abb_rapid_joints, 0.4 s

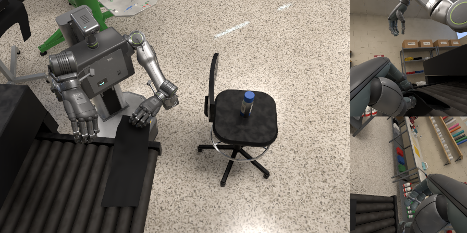R joints 119 29 32 0 -105 -20, 771 -318 1330, 14 -41 -90, 99 12 10, 35, tips 17 29 148, 25 83 149, 4 83 149, -15 84 145, -32 86 130. L joints 56 3 106 67 -73 10, 617 -93 1019, -5 -84 -54, -49 49 -72, 0, tips 18 -47 147, 25 -64 149, 5 -63 149, -15 -59 144, -32 -60 130. Torso joints 459. Camera 1396 -335 2145, -48 30 -82, 61 79 -7
T_ROB_R: MoveAbsJ [118.8,29.4,31.6,0.4,-105.0,-19.8], vmax, fine, tool0;
T_ROB_R: g_MoveTo 35.4;
T_ROB_R: Set_thumb [17.4,29.4,148.0];
T_ROB_R: Set_index [25.1,82.6,149.1];
T_ROB_R: Set_middle [4.5,82.6,149.3];
T_ROB_R: Set_ring [-15.0,83.6,145.0];
T_ROB_R: Set_little [-32.5,85.8,129.7];
T_ROB_L: MoveAbsJ [55.9,3.0,106.1,67.4,-73.0,10.5], vmax, fine, tool0;
T_ROB_L: g_MoveTo 0.0;
T_ROB_L: Set_thumb [18.5,-47.3,146.9];
T_ROB_L: Set_index [25.2,-63.8,149.2];
T_ROB_L: Set_middle [5.3,-63.3,148.5];
T_ROB_L: Set_ring [-15.3,-58.8,144.5];
T_ROB_L: Set_little [-32.4,-60.5,130.2];
Set_torso [459.4];

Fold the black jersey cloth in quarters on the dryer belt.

T_ROB_R: MoveAbsJ [118.9,29.4,31.5,0.4,-105.0,-19.8], vmax, fine, tool0;
T_ROB_R: g_MoveTo 35.8;
T_ROB_R: Set_thumb [17.6,29.1,148.0];
T_ROB_R: Set_index [25.1,83.0,149.0];
T_ROB_R: Set_middle [4.5,83.2,149.2];
T_ROB_R: Set_ring [-15.0,83.7,145.0];
T_ROB_R: Set_little [-32.5,86.0,129.7];
T_ROB_L: MoveAbsJ [68.4,8.0,101.1,68.4,-86.2,27.3], vmax, fine, tool0;
T_ROB_L: g_MoveTo 0.3;
T_ROB_L: Set_thumb [19.7,-61.7,141.7];
T_ROB_L: Set_index [24.3,-54.4,146.0];
T_ROB_L: Set_middle [5.4,-60.1,146.9];
T_ROB_L: Set_little [-32.5,-60.4,130.2];
